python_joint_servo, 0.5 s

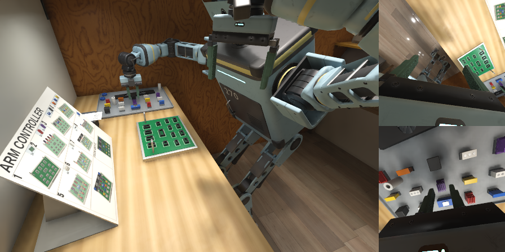R joints 122 77 -94 100 -91 87 -58, 470 -477 857, -1 -1 -100, -99 15 0, 36. L joints 162 52 -85 114 -49 112 -78, 354 241 1160, 0 0 -100, 52 -86 0, 110. Torso joints 352. Base. Camera 630 556 1293, -38 -75 -54, -89 45 0
right.servo_j([2.131, 1.343, -1.646, 1.750, -1.581, 1.523, -1.015])
right.gripper.move(0.036)
left.servo_j([2.832, 0.911, -1.483, 1.986, -0.857, 1.952, -1.358])
left.gripper.move(0.110)
torso.move(0.352)
base.move(0.000, 0.000, 0.000)

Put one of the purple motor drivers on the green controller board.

right.servo_j([2.072, 1.332, -1.664, 1.735, -1.606, 1.455, -1.029])
left.servo_j([2.832, 0.912, -1.482, 1.987, -0.856, 1.953, -1.358])
